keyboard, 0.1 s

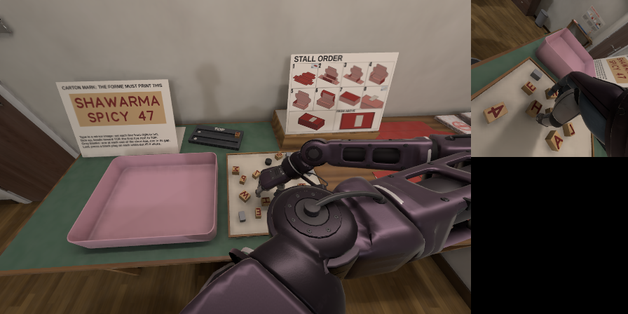R 101 455 241, 0 100 0, -100 0 -10, 26, tips 13 13 104, 13 67 105, 5 36 62, -9 34 56, -18 33 50. Base. Head -49 49. Camera 524, 0 75 66, 100 0 0

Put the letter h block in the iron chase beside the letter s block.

> a1 f13 x1
